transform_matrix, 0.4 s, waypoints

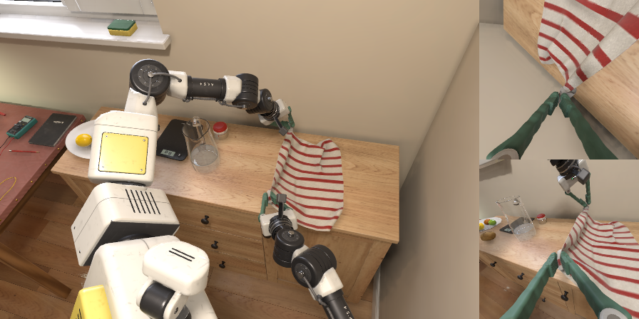R 513 305 130, 28 86 -42, 95 -31 0, 2. L 749 541 139, 56 13 -82, -80 34 -50, 2. Camera 238 -212 1038, 23 60 -77, 87 -47 -11
right matrix: 0.130 0.951 0.279 0.513 0.401 -0.308 0.863 0.305 0.907 0.000 -0.421 0.130; gripper: 0.002
left matrix: -0.218 -0.797 0.564 0.749 -0.930 0.344 0.126 0.541 -0.295 -0.497 -0.816 0.139; gripper: 0.002

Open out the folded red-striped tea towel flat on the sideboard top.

right matrix: 0.085 0.977 0.197 0.458 0.397 -0.215 0.892 0.362 0.914 0.002 -0.406 0.063; gripper: 0.000
left matrix: -0.181 -0.899 0.398 0.692 -0.955 0.257 0.147 0.598 -0.234 -0.353 -0.906 0.075; gripper: 0.001
